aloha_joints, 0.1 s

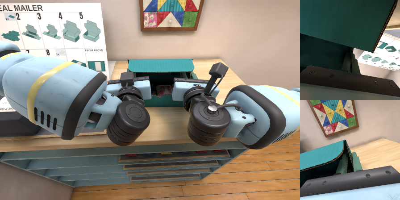R joints 122 38 -95 134 -2 -101 98, 567 -144 958, 99 -9 -7, -9 -99 -6, 16. L joints 147 13 -118 123 -162 101 125, 575 42 962, 100 4 -6, -4 100 -7, 2. Torso joints 277. Base. Head -3 46. Camera 233 -4 1179, 70 -4 -72, -5 -100 0
[2.569, 0.231, -2.055, 2.146, -2.827, 1.762, 2.186, 0.02, 2.124, 0.666, -1.660, 2.342, -0.040, -1.765, 1.703, 0.15, 0.277, 0.000, 0.000, 0.000, -0.051, 0.800]

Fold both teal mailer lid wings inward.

[2.568, 0.230, -2.056, 2.146, -2.828, 1.763, 2.187, 0.00, 2.147, 0.717, -1.629, 2.404, 0.058, -1.706, 1.652, 0.15, 0.277, 0.000, 0.000, 0.000, -0.050, 0.800]
